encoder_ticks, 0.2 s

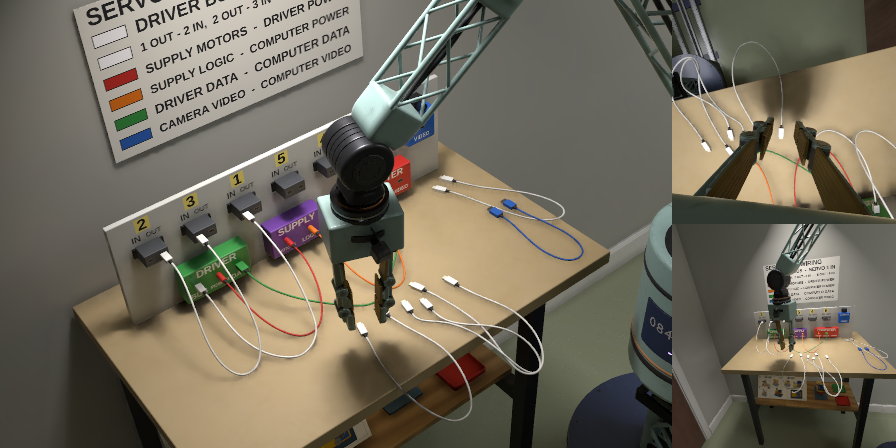R joints 18 28 109 -5 43 97, 690 -232 91, -1 -5 -100, 93 -36 1, 42. Torso joints 61. Base. Camera 1314 684 1198, -41 -65 -64, -81 59 -8
2251,2365,3289,1995,2535,3149,42,61,0,0,2048

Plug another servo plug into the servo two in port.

2270,2365,3284,1981,2547,3129,42,61,0,0,2048
